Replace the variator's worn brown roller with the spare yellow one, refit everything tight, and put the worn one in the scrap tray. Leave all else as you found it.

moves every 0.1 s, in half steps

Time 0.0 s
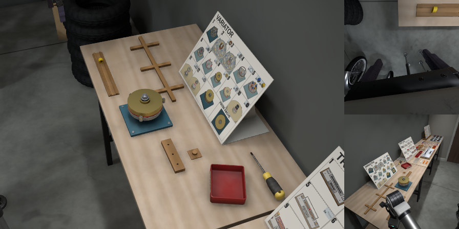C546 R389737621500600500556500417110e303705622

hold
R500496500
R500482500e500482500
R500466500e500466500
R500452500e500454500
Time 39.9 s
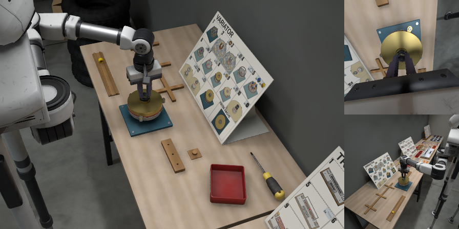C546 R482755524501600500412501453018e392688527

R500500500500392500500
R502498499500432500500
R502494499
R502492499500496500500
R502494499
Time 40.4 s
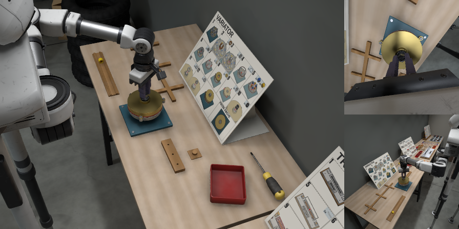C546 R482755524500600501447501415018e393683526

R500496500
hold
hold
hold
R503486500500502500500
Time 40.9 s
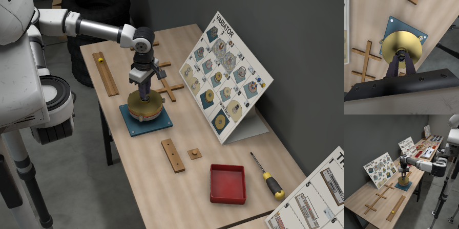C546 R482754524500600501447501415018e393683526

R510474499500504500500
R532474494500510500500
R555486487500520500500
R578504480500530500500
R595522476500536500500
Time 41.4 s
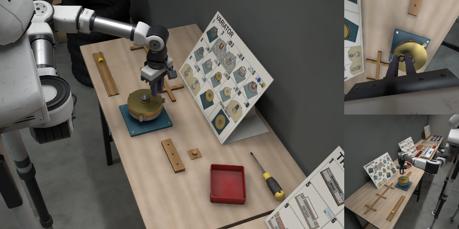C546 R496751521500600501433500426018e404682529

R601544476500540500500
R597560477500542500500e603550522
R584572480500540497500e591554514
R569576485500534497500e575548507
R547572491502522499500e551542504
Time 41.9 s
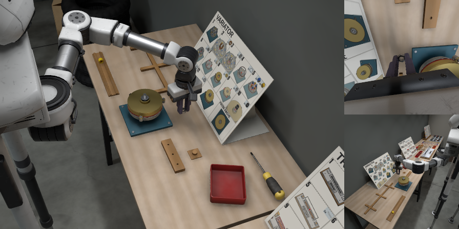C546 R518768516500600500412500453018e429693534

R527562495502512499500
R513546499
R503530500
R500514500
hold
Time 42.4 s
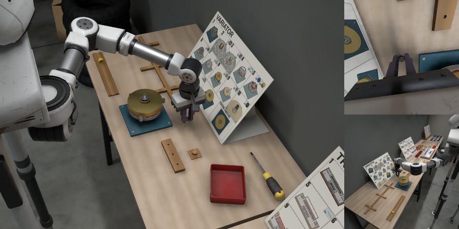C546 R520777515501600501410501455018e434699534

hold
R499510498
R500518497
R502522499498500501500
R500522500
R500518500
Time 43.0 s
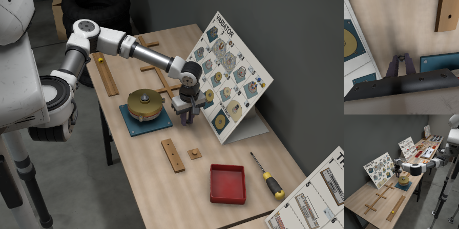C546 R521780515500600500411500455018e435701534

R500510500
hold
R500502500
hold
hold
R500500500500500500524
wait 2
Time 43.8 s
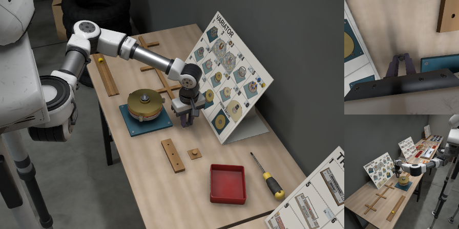C546 R520782515500600500411500455018e435702534

hold
hold
hold
R500498500
R501486502
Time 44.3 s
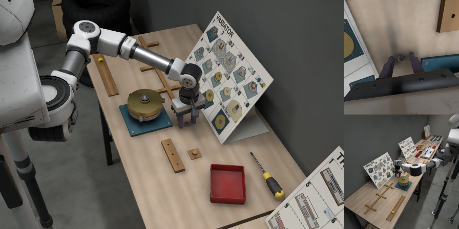C546 R520782515500600500411500455042e435702534

R500468500
R496440501
R487414503
R467404508
R445406510
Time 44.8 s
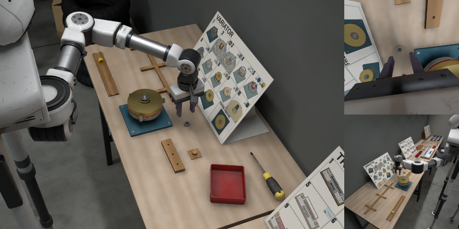C546 R519768515500600500411500455042e430692534

R425420515
R412438515
R402456516e396480484
R401470517e395492480
R411486519
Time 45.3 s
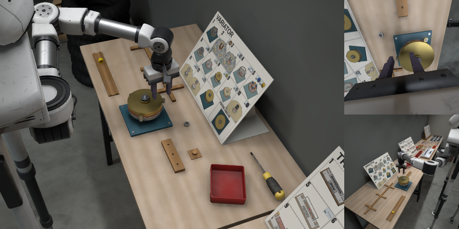C546 R497750519501600500411501455042e405684530

R426500522
R451516516
R471530509
R485536505
R495536504
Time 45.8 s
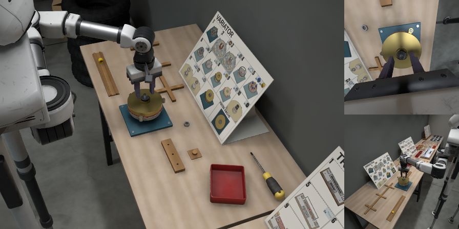C546 R482754523500600500410500455042e392687527

R503528503
R503518500
R501508502
hold
hold
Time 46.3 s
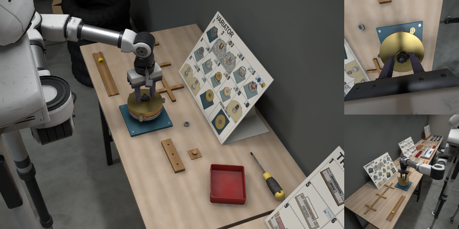C546 R482759524500600500411500455042e393689527

hold
R500500500500500500460
R500500500500500500460
R500500500500500500460
hold
R500500500500500500465
hold
R500492500
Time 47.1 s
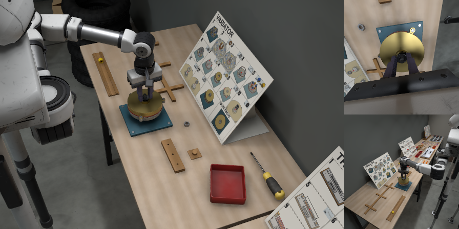C546 R482759524500600500410500455027e393689527

R500478500
R505464496
R512458490500502500500
R530464474500506500500
R548482458500512500500
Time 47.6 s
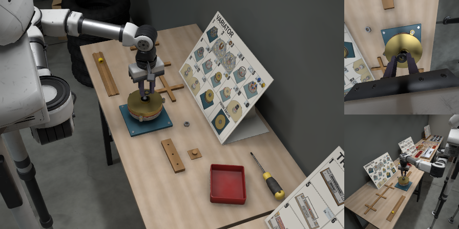C546 R485750521500600500410500457027e396684527

R566504442500516500500
R580526433500518500500e595516527
R582538429500518500500
R577542428499518498500
R573542426500518497500
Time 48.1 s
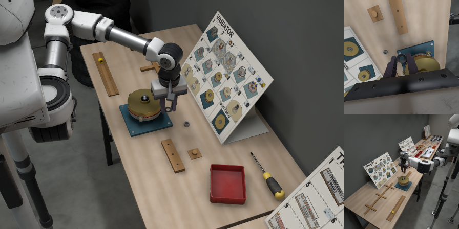C546 R505757504500600500404500472027e420687533

R572546421499520498500
R572546421500518500500
R570542428500516500500
R562536443500514497500
R545536461500512497500
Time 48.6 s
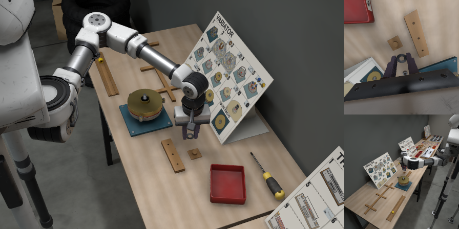C546 R523768485500600500401500487027e447693531

R526532475
R511526488500502500500
R503516495
hold
hold
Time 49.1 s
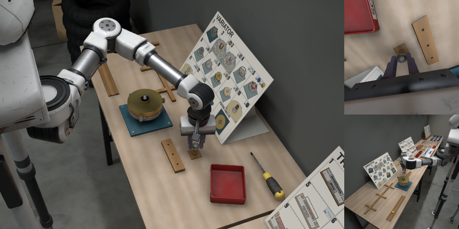C546 R527774482500600500400500490027e453696530

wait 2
R499508498
R499518496
R500524497
R502524499
R500518500
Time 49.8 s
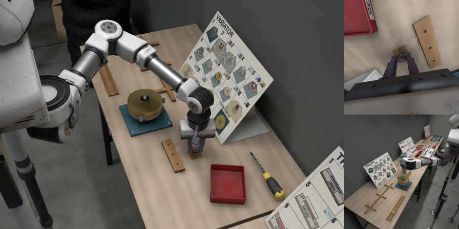C546 R527777481500600500400500490027e454698530

R499512498
hold
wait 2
R502500499500500500514
R500500500500500500506
R500500500
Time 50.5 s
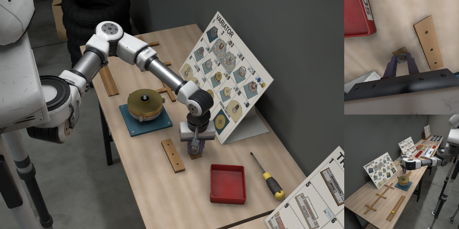C546 R527780481500600500400500490027e454699530

hold
hold
hold
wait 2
R500492500
R500476500
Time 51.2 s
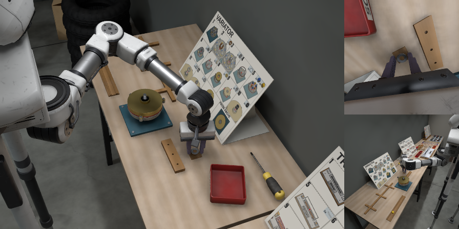C546 R527779481500600500400500490033e454699530

R495458504e487486503
R486444512
R470440529
R450448552
R433456572
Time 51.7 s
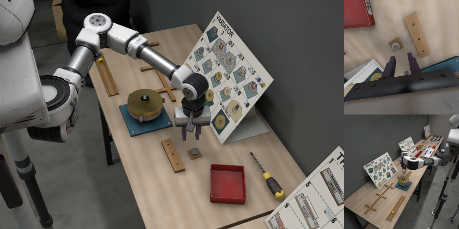C546 R521766487501600500400501490033e444692532

R425460581
R420460582
R418456579
R418454579
R420458575e392490482
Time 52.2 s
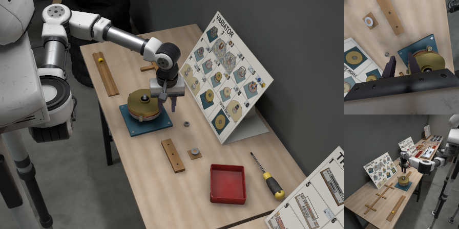C546 R500754508501600500400501490033e413686532

R424470571e406500481
R434486568
R447506554
R461522537
R477532520
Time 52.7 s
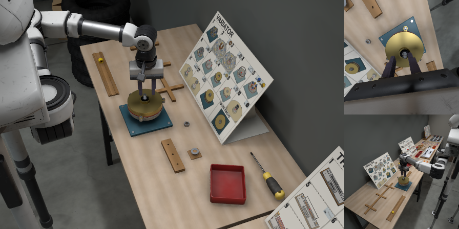C546 R484752523501600500400501490033e393688527

R491536508
R500534500
R503524500
R502514499
R500504500
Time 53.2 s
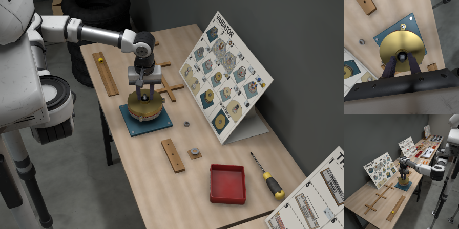C546 R483759524500600500400500490033e393691528

hold
hold
R500504500500500500468
hold
hold
hold
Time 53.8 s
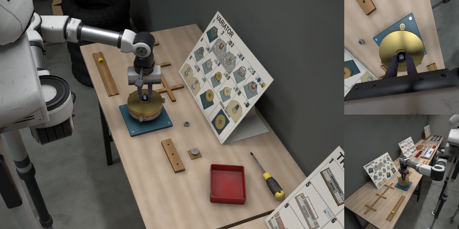C546 R482759524500600500400500490022e393690528

hold
hold
R503496500
R502480499
R506458498
R510440496
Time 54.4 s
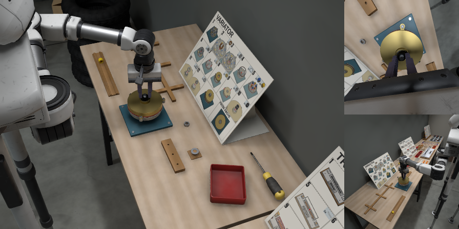C546 R482755524500600500400500490021e393688527

R524444487
R542464469
R560492453
R579514442
R591534437e606516525
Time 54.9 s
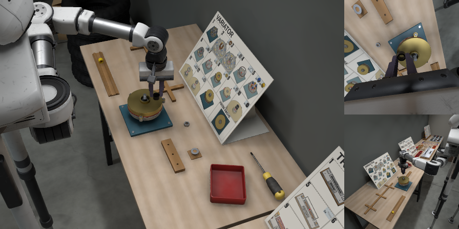C546 R495749515500600500400500490021e406684530

R589550438
R581564443
R570572450
R551574461
R529570475
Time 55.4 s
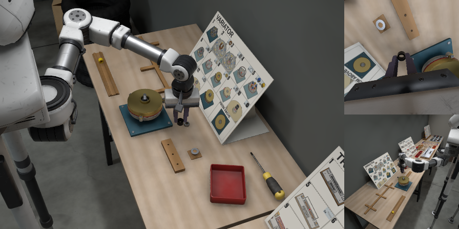C546 R515765501500600500400500490021e432692533

R511556488
R500536494
R499518498
hold
hold
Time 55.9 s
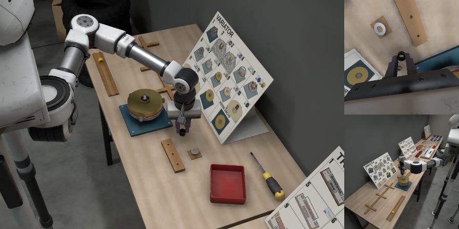C546 R516774499500600500400500490021e435696534

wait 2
R498508501
R498516501
R499522498
R500522497
R500518500
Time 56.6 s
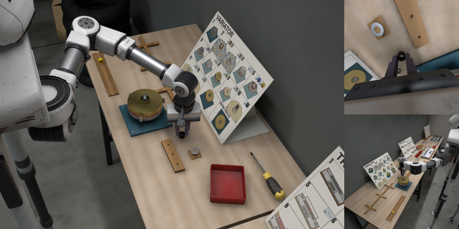C546 R516778499500600500400500490021e435698534

R501510502
R500504500
hold
hold
R500500500500500500529
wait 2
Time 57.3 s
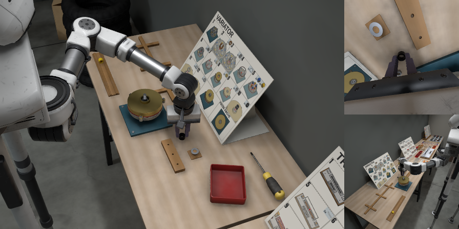C546 R516780499500600500400500490021e435699534

hold
hold
hold
R500492500
R500480500
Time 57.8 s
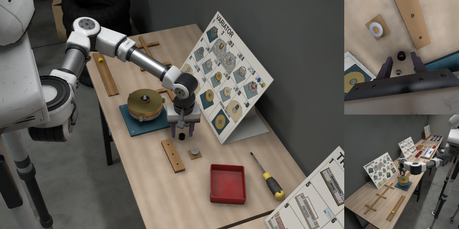C546 R516779499500600500400500490050e435699534

R503464497
R510450494
R525456481497498500500
R548474464494494500500
R572492446494492500500
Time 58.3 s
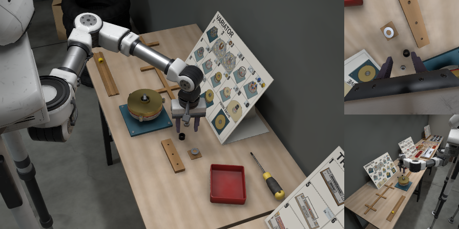C546 R521769495501600498401501488050e440694533

R588498434494490500500
R597500432493490498500e600524472
R599498430492490497500
R600496432490490498500
R603496432493490498500
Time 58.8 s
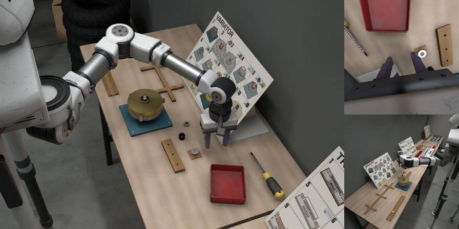C546 R544769479502600493402500480050e466699524

R603498429493490498500
R599498428492490497500
R595498426492490497500
R592500426493490495500
R589500431493490495500
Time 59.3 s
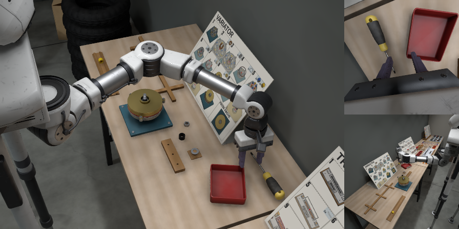C546 R570768460504599485404499471050e490703507

R584500441493490495500
R572500451495492497500
R558500460497494497500
R542502472497496497500
R525508486
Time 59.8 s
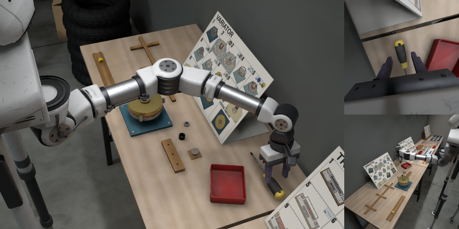C546 R589768445507598481407500464050e502705491

R512510495500498497500
hold
hold
hold
hold
R499510498
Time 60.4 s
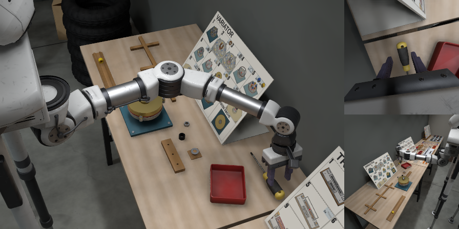C546 R591770445508598481407501464050e503706490

R499522496
R499538493498502501500
R501546492
R500544494
R502534496
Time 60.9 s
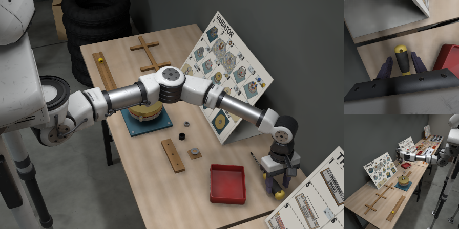C546 R591779443507598480407500464050e503711489

R502522496
R500512494
R499506496
R499502498
hold
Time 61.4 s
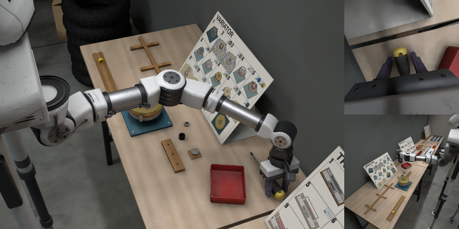C546 R591782442508598480407500464050e504713488

hold
R500500500500500500460
R500500500500500500460
R500500500500500500460
R500500500500500500460
hold
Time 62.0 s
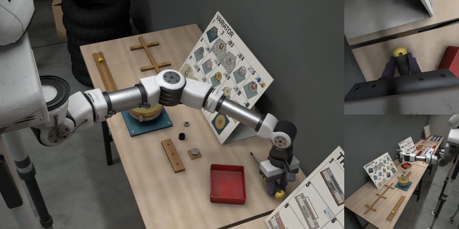C546 R591782442508598480407500464032e504713488

hold
R500498500
R501488504
R501474507
R499452511
R495436512
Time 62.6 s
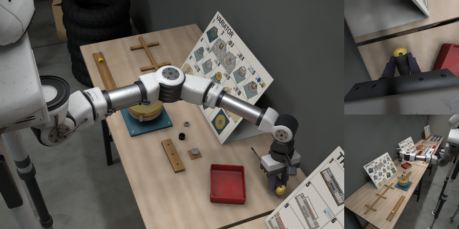C546 R591775444508598480407500464032e503710489

R494436511
R494448508
R497466505
R498480504
R498492501
